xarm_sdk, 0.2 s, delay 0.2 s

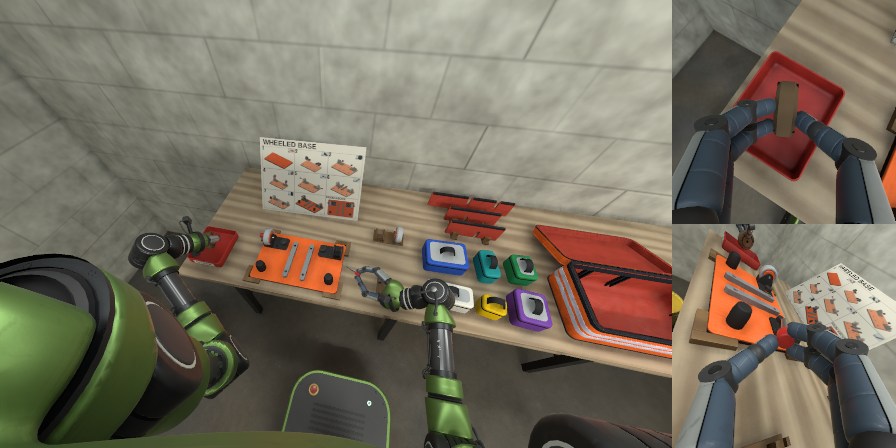R 455 5 943, 46 88 -12, 68 -25 69, 7, tips 0 -14 145, 12 12 146, -12 9 146. L 479 566 939, 54 30 -79, 45 -89 -3, 16, tips 0 18 144, 12 -16 146, -12 -16 146. Base. Head 12 53. Camera 105 16 1664, 59 12 -80, 20 -98 0
right.set_servo_cartesian([455.3, 4.5, 943.1, 100.2, -45.3, 145.2])
right.set_gripper_position(47)
right.move_thumb(0.0, -13.7, 145.3)
right.move_index(11.5, 12.0, 146.2)
right.move_middle(-11.5, 8.9, 146.0)
left.set_servo_cartesian([479.2, 566.2, 939.3, -177.5, -38.1, 25.4])
left.set_gripper_position(109)
left.move_thumb(0.0, 17.7, 144.3)
left.move_index(11.5, -15.6, 146.0)
left.move_middle(-11.5, -15.5, 145.8)
base.move(0.0, 0.0, 0.0)
head.move(11.5, 52.7)

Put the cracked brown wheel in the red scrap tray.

right.set_servo_cartesian([455.2, 4.4, 943.1, 100.2, -45.3, 145.3])
right.set_gripper_position(0)
right.move_thumb(0.0, -8.6, 143.7)
right.move_index(11.5, 4.8, 143.2)
right.move_middle(-11.5, 7.1, 144.9)
left.set_servo_cartesian([477.1, 563.2, 912.4, -177.5, -38.1, 25.4])
left.set_gripper_position(8)
left.move_thumb(0.0, -0.7, 137.1)
left.move_index(11.5, 0.0, 139.3)
left.move_middle(-11.5, 0.1, 139.1)
